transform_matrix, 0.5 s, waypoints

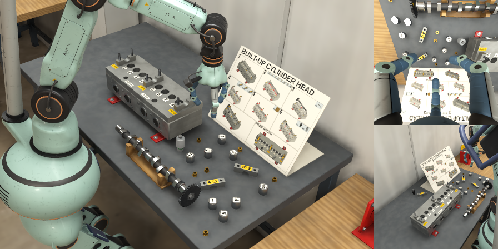R 336 -306 1102, 0 0 -100, 49 87 1, 69, tips 0 -50 147, 34 20 147, -34 19 147. Base. Camera -476 -1208 1988, 49 61 -62, 79 -62 1
matrix: -0.873 0.487 0.003 0.336 0.487 0.873 0.004 -0.306 -0.001 0.005 -1.000 1.102; gripper: 0.069; thumb: 0.000 -0.050 0.147; index: 0.034 0.020 0.147; middle: -0.034 0.019 0.147
base: 0.000 0.000 0.000

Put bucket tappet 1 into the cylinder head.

matrix: -0.669 0.743 0.006 0.303 0.743 0.669 -0.005 -0.355 -0.008 0.000 -1.000 1.027; gripper: 0.037; thumb: 0.000 -0.032 0.145; index: 0.016 0.009 0.143; middle: -0.016 0.009 0.143
